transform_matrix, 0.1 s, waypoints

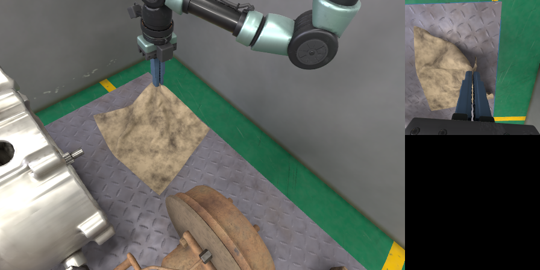R 331 -76 129, 0 0 -100, -79 -62 0, 2. Camera 283 386 600, -13 -53 -84, -99 0 15
matrix: 0.618 -0.786 -0.002 0.331 -0.786 -0.618 0.004 -0.076 -0.005 -0.001 -1.000 0.129; gripper: 0.002

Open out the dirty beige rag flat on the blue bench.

matrix: 0.616 -0.788 -0.006 0.342 -0.788 -0.616 0.003 -0.085 -0.006 0.002 -1.000 0.148; gripper: 0.000
